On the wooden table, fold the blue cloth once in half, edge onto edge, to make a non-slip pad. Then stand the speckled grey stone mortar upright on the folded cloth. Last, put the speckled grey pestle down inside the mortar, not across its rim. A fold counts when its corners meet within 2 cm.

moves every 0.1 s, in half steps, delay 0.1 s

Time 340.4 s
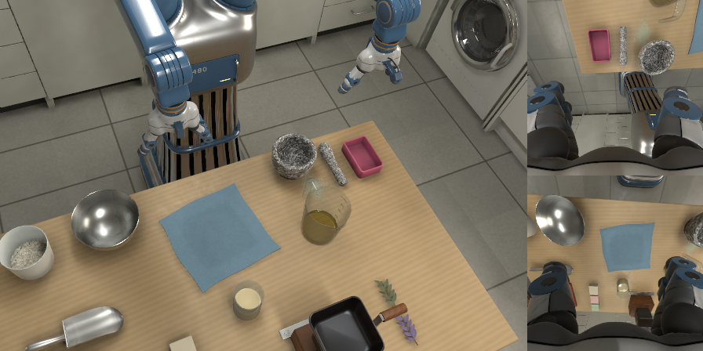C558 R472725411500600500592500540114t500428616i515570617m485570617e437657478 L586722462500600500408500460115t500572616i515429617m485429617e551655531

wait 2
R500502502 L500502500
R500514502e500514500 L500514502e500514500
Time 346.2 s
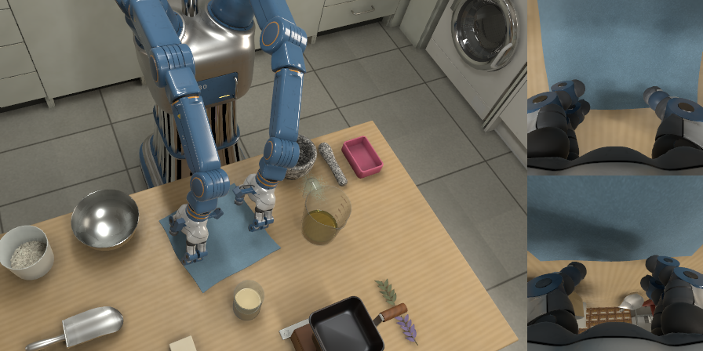C558 R475799382470591472553492416070t500453616i515546618m485546618e465724465 L517799407470591472446508584069t500547616i515455618m485455618e533725496

R500520502498500502500 L502520500
R500514502 L500516502
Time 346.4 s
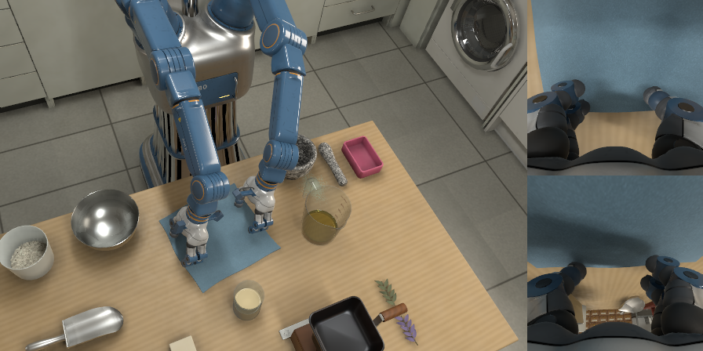C558 R476802381470591472553492416070t500453616i515546618m485546618e465726465 L518802407470591471446509584069t500547616i515455618m485455618e534727496

R500510502500500500500 L500512502
R500508500
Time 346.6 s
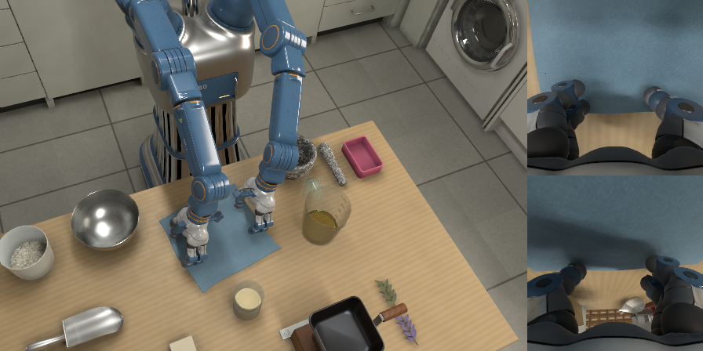C558 R476802382469591471553491416070t500453616i515546618m485546618e465727465 L518803407470591471446509584069t500546616i515455618m485455618e534728496

R500508500 Lt500501500
hold
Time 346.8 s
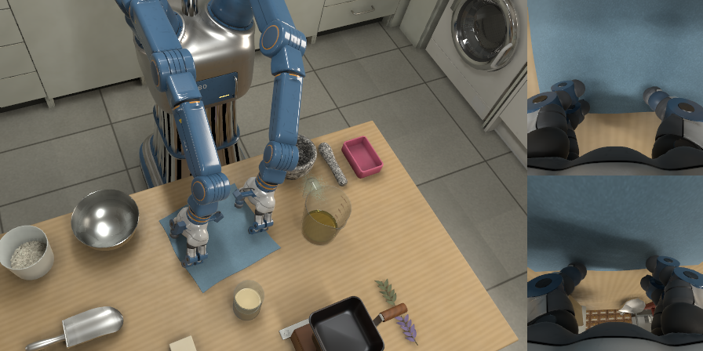C558 R476803382469591472553492416070t500453616i515546617m485546618e465728465 L518803407470591471446509584069t500546616i515455618m485455618e534728496

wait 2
R498508500 L498508500t500502500
R498510500 L498510500
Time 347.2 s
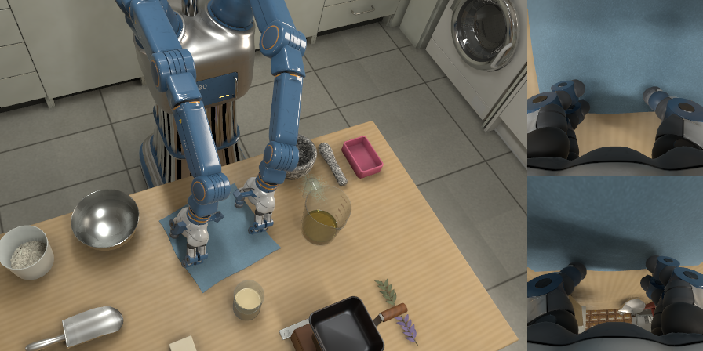C558 R476803382469591472553492416070t500453616i515546617m485546618e465728465 L518803407470591471446509584069t500546616i515455618m485455618e534729496

hold
Rt500505500i500494500m500494500 Lt500495500i500506500m500505500
Rt500511500i500489500m500489500 Lt500489500i500511500m500511500
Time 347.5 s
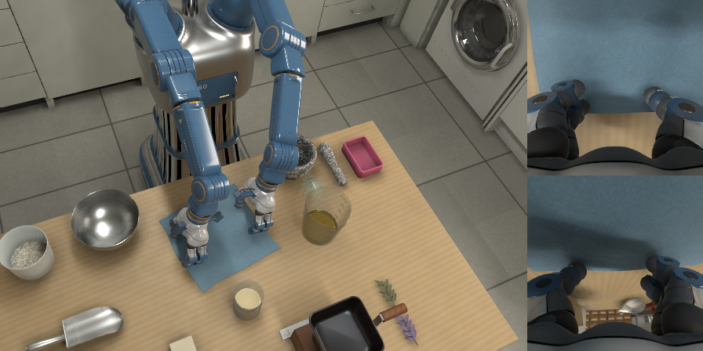C558 R476803382469591472553492416070t500453616i515546617m485546618e465728465 L518803407470591471446509584069t500547616i515455618m485455617e533729496

Rt500512500i500488500m500488500 Lt500488500i500512500m500512500
Rt500512500i500488500m500488500 Lt500488500i500512500m500512500
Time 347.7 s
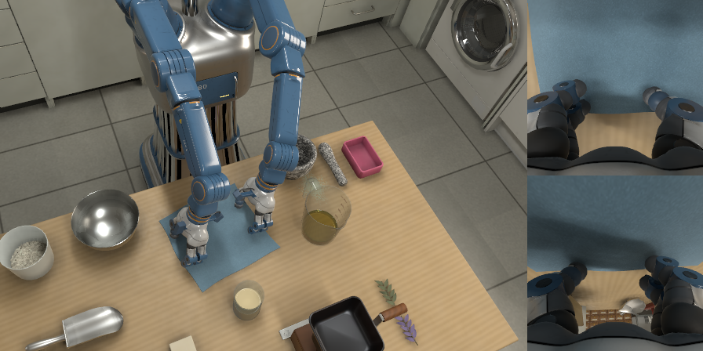C558 R475803382469591472553492416065t500455616i515543618m485542618e465728465 L518803407470591471446508584065t500545616i515458618m485457618e533729496

Rt500512500i501487500m500488500 Lt500488500i500512500m499513500
R498512498t500506500i501495500m500499500 Lt500489500i500506500m499511500
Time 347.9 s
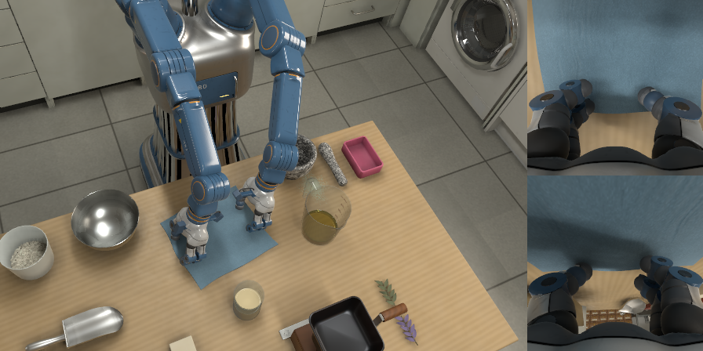C558 R475803382469591472553492416052t500462616i514538618m485535618e465728465 L517803407470591471446509584052t500538616i515465618m486463618e533729496

Rt500510497i501492498m500492498 Lt500495500i500506500m499506500
R498510500t500517492i501484494m500485494 Lt500495500m499507499
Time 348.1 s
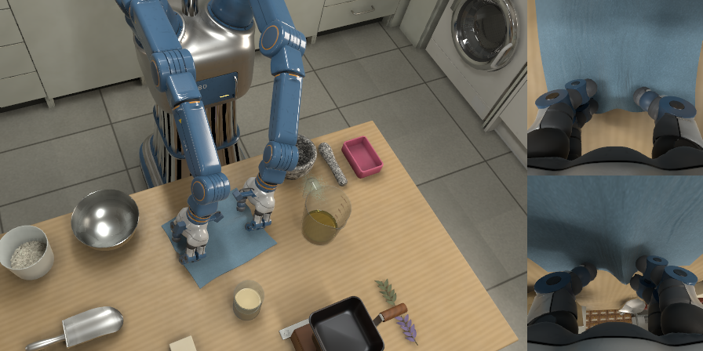C558 R476803381469591471553491416042t500467616i514533618m485530618e465728465 L518803407470591471446509584041t500533616i515471618m486468618e533729496

Rt500522489i501480492m500480492 Lt500492497i500508497m498508497
R498510500t500517491 Lt500485493i500513494m498515494
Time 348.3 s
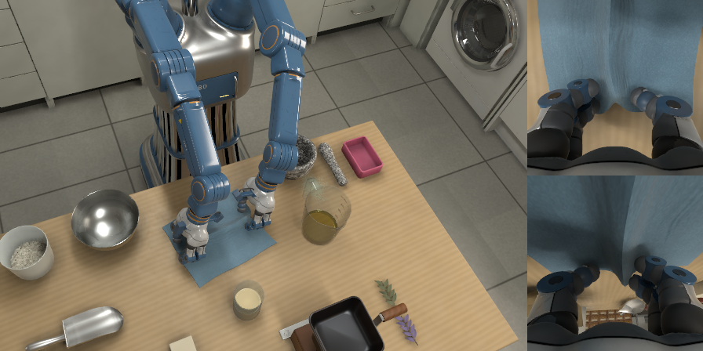C558 R476803381470591471553491416033t500472614i514530617m485527616e465728465 L518803407470591471446509584037t500530616i515472618m486469618e533728496

Rt500511496i501488496m500489496 Lt500480489i500518491m498519491
R498504502i501493498 L498508502
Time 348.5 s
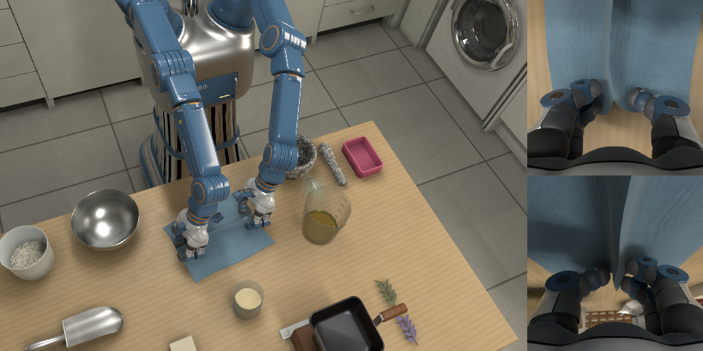C558 R476804381470591471553491416009t500485608i514518612m485516612e465729465 L518803407470591471446509584026t500525614i515477616m486474616e533729496

R498504502t500504500i501495499m500495499 L498506502t500490495i500510496m499511496
R496506501t500505499i501494499m500494498 Lt500495499
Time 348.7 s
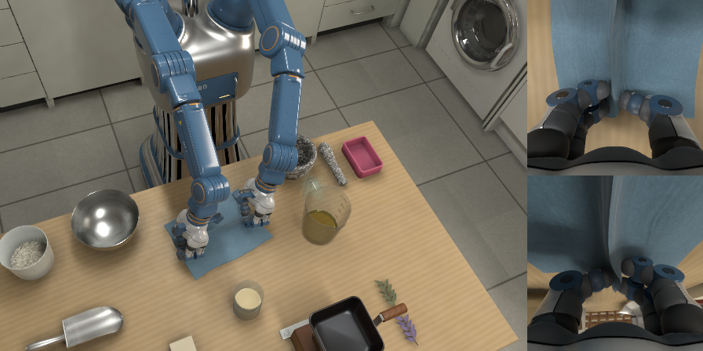C558 R476804381470591471553491416004t500488608i514515612m485513612e465729465 L518804407470591471446509584004t500513608i515487611m486485611e533729496

Ri501493498m500493497 L498504502i500505499m499506499
Rt500506497m500492496 L498508500t500495498i500507498m499506498
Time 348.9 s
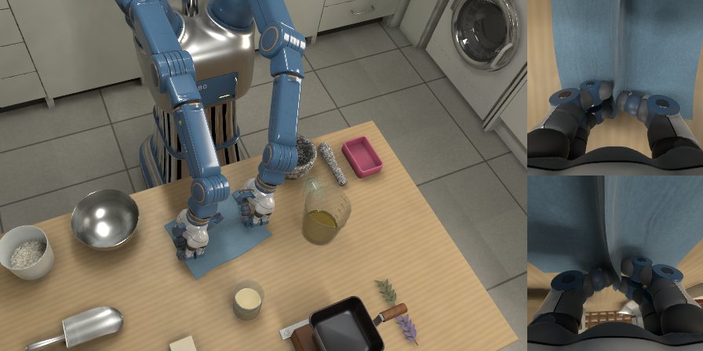C558 R476804381470591471553491416003t500488609i514515612m485513613e465729465 L518804407470591471446510584003t500513609i515487612m486486612e533729496

R494508501i501492497 Lt500494497m499507497
R494510501t500507496m500491495 L496508501t500493497i500509496
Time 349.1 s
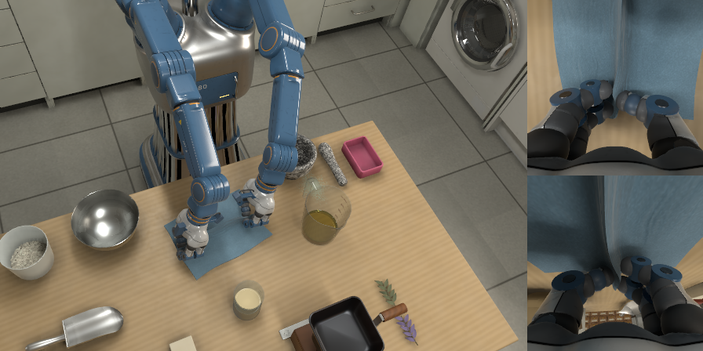C558 R476804381470591471553491416003t500488609i514514613m485513613e465729465 L518804406470591470446510584003t500513609i515487613m485487612e533730496

L496510501t500493496i500509495m500507497
Lt500492496
Rt500508495i501492496m500491495 Lt500492495i500510494m500507497
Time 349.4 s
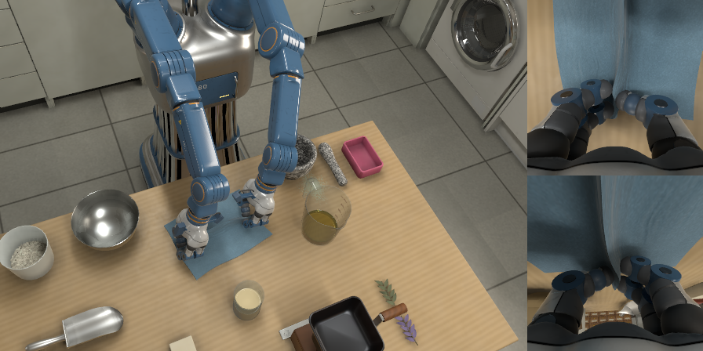C558 R476804381470591471553490416003t500488610i514514613m485513614e465729465 L518804406471591470446510584002t500512610i515487614m485488612e533730495

Lm500507497
hold
Ri501491496 Li500511494
Rm500490494 Lt500491495
R496502501500502500500 L497504504500502500500
R495488503496504499500t500509495 L498490502498504500500t500491494m500507496
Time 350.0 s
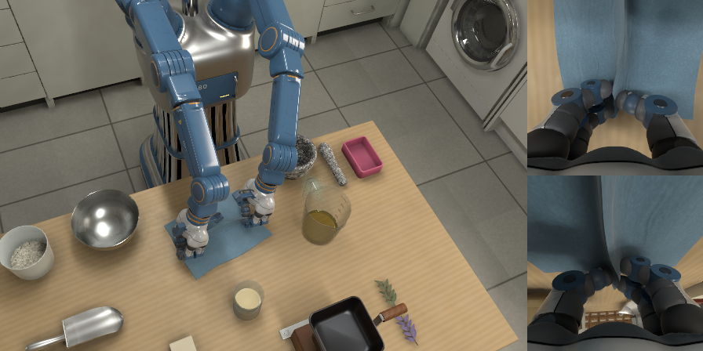C558 R476804381470591471553490416003t500488610i514514613m485512614e465729465 L518804406471591470446510584002t500512610i515487614m485489612e533730495

R497466504491506496500 L504468499493506496500t500491494i500512493m500508496
R501440506485510493500 L511442498485510493500t500490493m500509495
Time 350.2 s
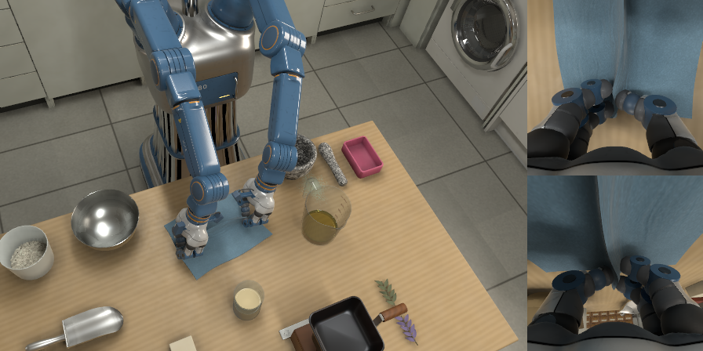C558 R475803381470591470552489415002t500487610i514514614m485511614e465726465 L518803406471591470448511585001t500512611i515487615m485488613e533728496

R504428513482512490500t500510494i501489494 L515428497482512490500
R505430515480514490500m500490494 L516432493480516490500
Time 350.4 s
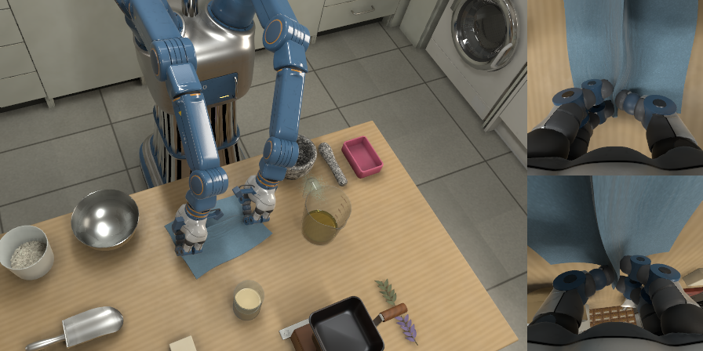C558 R476795382472589465547481414002t500488611i515514615m485511614e466711468 L519795406472589465452519586001t500512611i515488615m485489613e537718498

R506440511479518492500t500510493 L519440487480518490500i500512492
R508448510481518492500i500488493 L521448486481518492500
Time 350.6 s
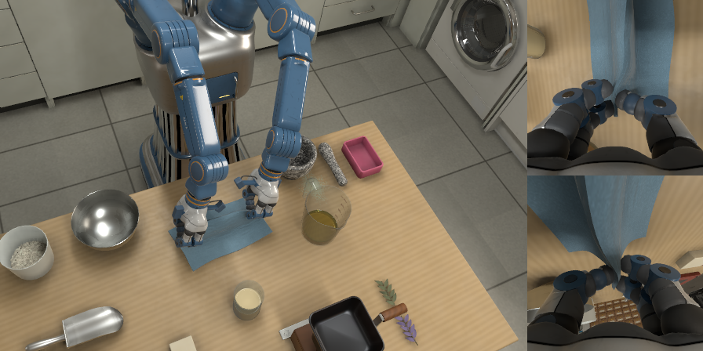C558 R476789384473588461543474414002t500488611i515514615m485512614e467707470 L520789405473588461457526587001t500512611i515488615m485489613e538715499

R508460510483516493500t500511493 L519460487483516493500
R504472509487514493500m500489493 L514472491487512493500
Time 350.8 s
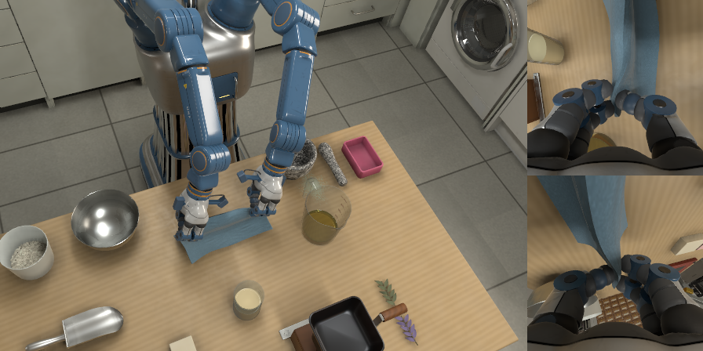C558 R477782385473585455535465413002t500488611i515514615m485512614e470699475 L523783403473585455465535587001t500512611i514488615m485489613e541712501

R501484504493508496500 L507484493493508496500
hold
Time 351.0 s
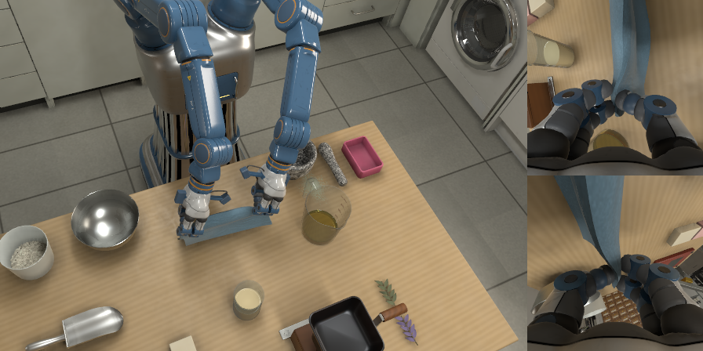C558 R478780386473584453530461413002t500488611i515514615m485512615e471698476 L524780402473584453469538587001t500512611i514488615m485489614e542711501

Rt500511492
R500500502i500487492m499488492 Lm500509494
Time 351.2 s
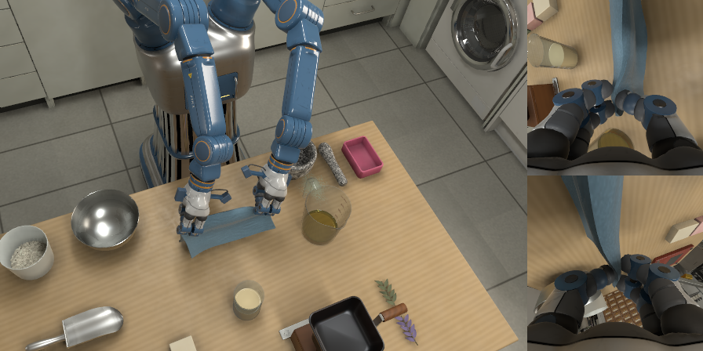C558 R478779385473583452529460413002t500488611i515514615m485512615e472698477 L525780402473584453471540587001t500512611i514488615m485489614e542712501

L500498502
hold
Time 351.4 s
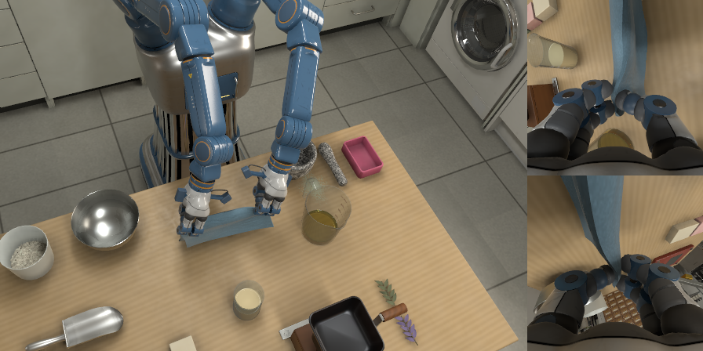C558 R478779386473584452529460413002t500488611i515514615m485512615e472698477 L525780402473584453471540587001t500512611i514488615m485489614e542712501

hold
hold
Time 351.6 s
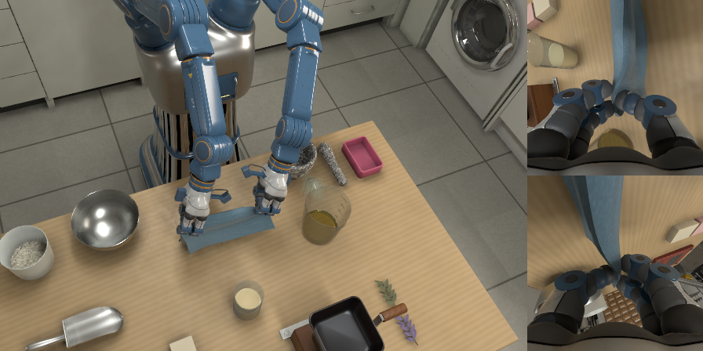C558 R478779386473584452530460413002t500488611i516514615m485512615e472698477 L525780402473584453470540587001t500512611i514488615m484489613e542712501

hold
hold
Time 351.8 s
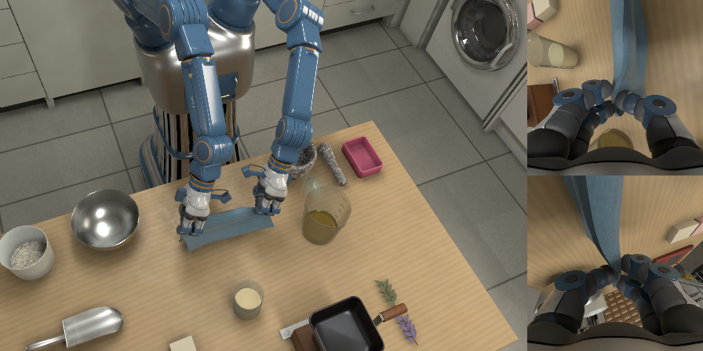C558 R478779386473584452530460413002t500488611i516514615m485512615e472698477 L525780402473584453470540587001t500512611i514488615m484489613e542712501

hold
hold
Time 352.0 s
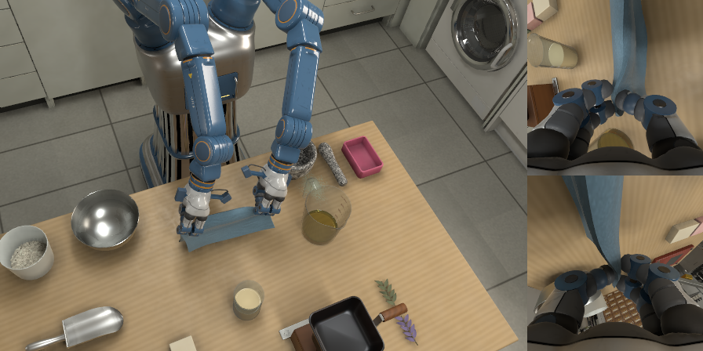C558 R478779386473584452530460413002t500488611i516514615m485512615e472698477 L525780402473584453470540587001t500512611i514488615m484489613e542712501

hold
hold
